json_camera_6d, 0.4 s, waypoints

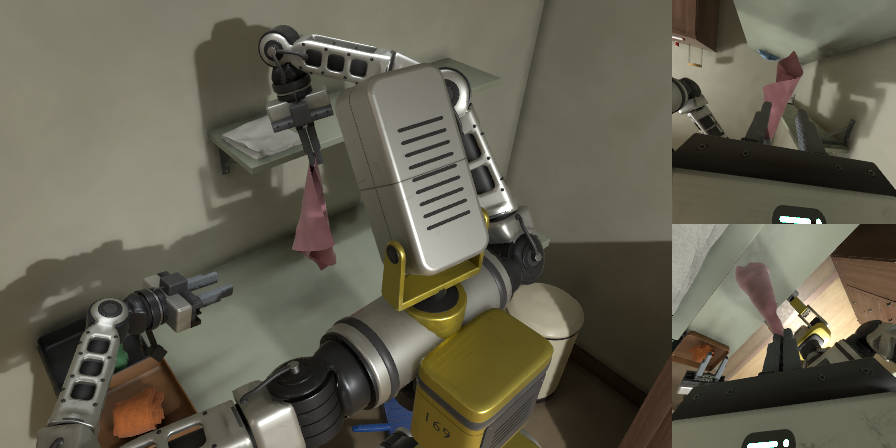R -39 -124 1021, 27 86 43, 96 -29 -3, 2. L -214 111 997, 67 -21 71, -72 -42 56, 35. Base. Camera 917, 0 -80 -60
{"right": {"position": [-0.039, -0.124, 1.021], "rotation": [-0.095, -0.422, 0.902, 0.958, -0.286, -0.032], "gripper": 0.002}, "left": {"position": [-0.214, 0.111, 0.997], "rotation": [-0.184, 0.883, 0.432, -0.716, -0.422, 0.557], "gripper": 0.035}, "base": [0.000, 0.000, 0.000]}

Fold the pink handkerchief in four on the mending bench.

{"right": {"position": [-0.036, -0.127, 1.025], "rotation": [0.187, -0.414, 0.891, 0.960, -0.117, -0.256], "gripper": 0.000}, "left": {"position": [-0.214, 0.111, 0.997], "rotation": [-0.184, 0.882, 0.433, -0.715, -0.422, 0.557], "gripper": 0.035}, "base": [0.000, 0.000, 0.000]}
